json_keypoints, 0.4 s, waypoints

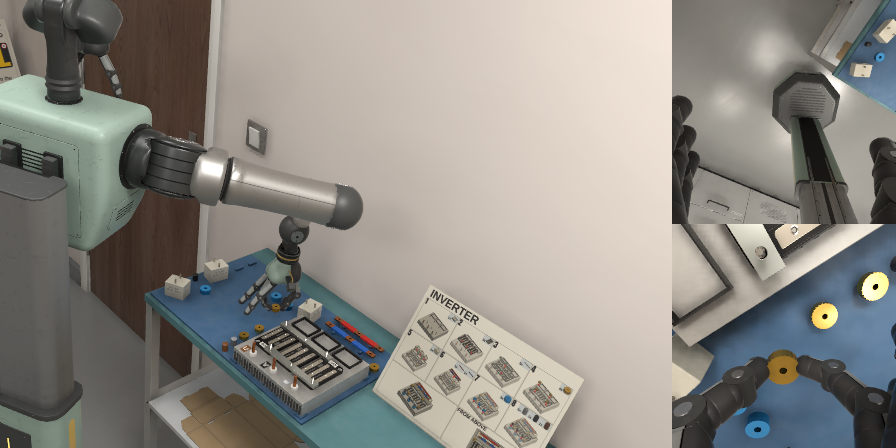R 429 -351 73, -7 8 -99, -61 78 10, 17, tips 0 -19 144, 23 83 143, 0 16 145, -23 88 141. L 438 209 547, 0 0 -100, 0 -100 0, 126, tips 0 76 145, 23 -74 147, 0 -74 147, -23 -74 147. Base. Camera -1084 -878 1239, 84 22 -49, 33 -93 14
{"right": {"points": [436.9, -360.1, 192.7, 440.0, -365.4, 71.5, 417.2, -336.2, 75.3], "thumb": [0.0, -19.2, 144.1], "index": [23.0, 83.1, 143.1], "middle": [0.0, 15.8, 145.3], "ring": [-23.0, 87.6, 141.0]}, "left": {"points": [438.2, 209.1, 666.8, 438.0, 136.2, 546.7, 437.9, 282.3, 546.9], "thumb": [0.0, 75.7, 144.9], "index": [23.0, -74.1, 146.5], "middle": [0.0, -74.1, 146.5], "ring": [-23.0, -74.1, 146.5]}, "base": [0.0, 0.0, 0.000]}

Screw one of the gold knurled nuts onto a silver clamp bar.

{"right": {"points": [413.4, -365.7, 218.0, 411.3, -364.9, 97.5, 390.9, -355.4, 100.0], "thumb": [0.0, 5.4, 132.6], "index": [23.0, 81.1, 144.1], "middle": [0.0, -19.2, 126.3], "ring": [-23.0, 90.0, 139.7]}, "left": {"points": [437.9, 209.2, 666.9, 437.8, 136.1, 546.9, 437.7, 282.2, 546.9]}}
